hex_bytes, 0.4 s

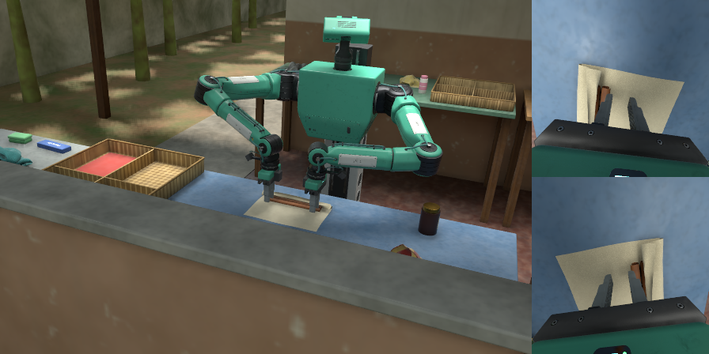R 33 867 1730, 1 100 1, 40 -1 92, 28. L 198 868 1659, 0 100 0, -40 0 -92, 28. Base. Camera 903, 1 41 91, 100 -2 0

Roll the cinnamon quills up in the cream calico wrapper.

805775805800800800BF38038868127EC8067FEBF8800800800
